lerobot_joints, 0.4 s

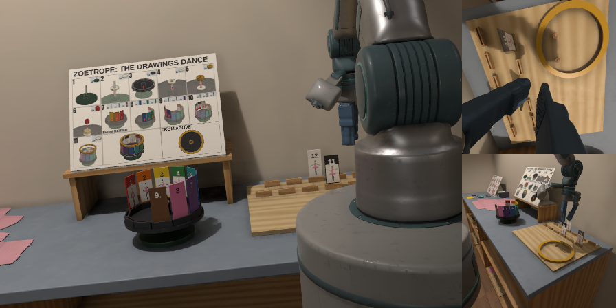R joints 3 43 90 1 47 -68, 637 -33 895, 0 1 -100, -90 44 1, 15. Torso joints 179. Base. Camera -696 223 1213, 97 4 -23, 1 -99 -11
{"j1.pos": 3.4, "j2.pos": 43.1, "j3.pos": 90.3, "j4.pos": 1.0, "j5.pos": 46.6, "j6.pos": -68.0, "grip.pos": 17, "t1.pos": 179.2, "forward.pos": 0.0, "left.pos": 0.0, "turn_left.pos": 0.0}

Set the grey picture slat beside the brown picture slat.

{"j1.pos": 9.8, "j2.pos": 49.8, "j3.pos": 79.5, "j4.pos": 0.1, "j5.pos": 50.4, "j6.pos": -96.8, "grip.pos": 17, "t1.pos": 179.2, "forward.pos": 0.1, "left.pos": 0.1, "turn_left.pos": 0.0}
